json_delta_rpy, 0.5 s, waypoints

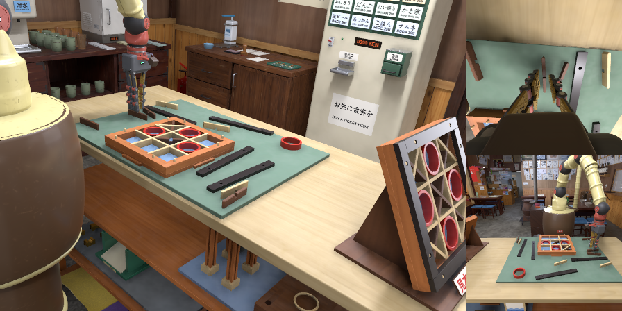R 565 207 61, -1 0 -100, 99 12 -1, 22. Base. Camera -249 -889 507, 71 56 -42, 65 -76 8

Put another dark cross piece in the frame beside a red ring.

{"arm": {"position": {"x": -0.1, "y": 0.4, "z": -23.9}, "rotation": {"roll": 0.7, "pitch": -0.1, "yaw": -0.5}}}
